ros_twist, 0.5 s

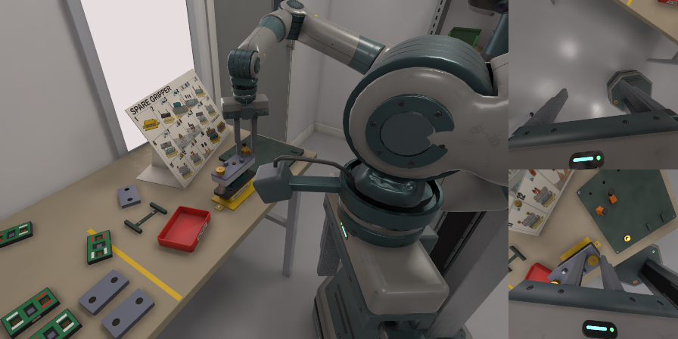R 573 -169 137, 0 0 -100, -98 -18 0, 34. L 462 429 276, 0 0 -100, 0 -100 0, 128. Base. Camera 563 588 604, -2 -81 -59, -100 3 -1

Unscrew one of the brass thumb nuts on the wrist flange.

right_twist: {linear: {x: 0.001, y: 0.001, z: 0.000}, angular: {x: 0.00, y: 0.00, z: 0.00}}
right_gripper: {position: 0.000}
left_twist: {linear: {x: 0.000, y: 0.000, z: 0.000}, angular: {x: 0.00, y: 0.00, z: 0.00}}
left_gripper: {position: 0.128}
cmd_vel: {linear: {x: 0.000, y: 0.000}, angular: {z: 0.000}}
